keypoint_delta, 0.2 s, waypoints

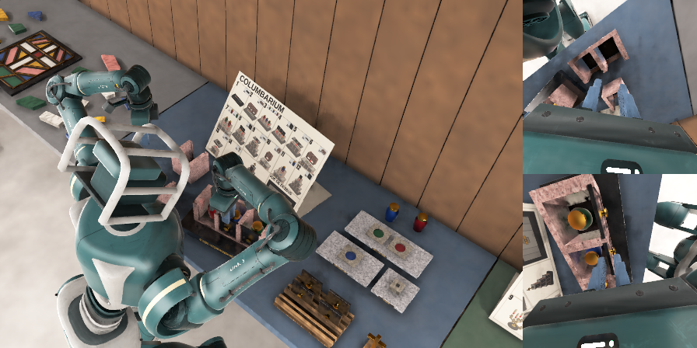R -44 1178 864, 0 100 0, -51 0 -86, 15. L -292 1087 1077, 0 100 0, -9 0 100, 31. Base. Camera 1308, 3 75 66, 100 -4 0

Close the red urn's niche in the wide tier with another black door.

R517483486500500500499500500 L500500500 B500500500
